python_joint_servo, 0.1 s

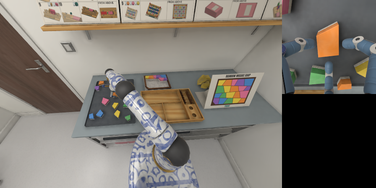R joints -41 66 -18 53 18 63 55, 580 343 26, 0 0 -100, 87 -50 0, 57, tips 0 -37 138, 32 18 138, -32 18 138. Torso joints 588. Base. Camera 15 147 744, 61 -4 -79, -6 -100 0
arm.servo_j([-0.718, 1.154, -0.312, 0.923, 0.316, 1.104, 0.966])
arm.gripper.move(0.057)
arm.move_thumb(0.000, -0.037, 0.138)
arm.move_index(0.032, 0.018, 0.138)
arm.move_middle(-0.032, 0.018, 0.138)
torso.move(0.588)
base.move(0.000, 0.000, 0.000)

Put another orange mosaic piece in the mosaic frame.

arm.gripper.move(0.045)
arm.move_thumb(0.000, -0.029, 0.133)
arm.move_index(0.025, 0.014, 0.132)
arm.move_middle(-0.024, 0.014, 0.132)
